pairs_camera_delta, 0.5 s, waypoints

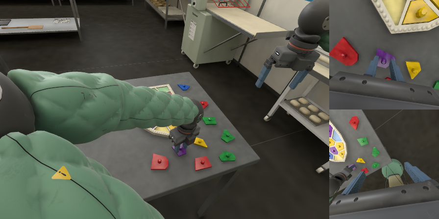R 377 -86 574, -7 72 69, 100 4 7, 110. L 67 156 702, -8 72 69, 85 -32 43, 32. Base. Camera 615, 8 -72 -69

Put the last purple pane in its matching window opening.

R: position x=+0 y=+0 z=+0 | L: position x=+0 y=+0 z=+0 rotation rx=-0.1 ry=+0.1 rz=-0.1 grip=-24 | base forward=+0 left=+0 turn_left=+0.0
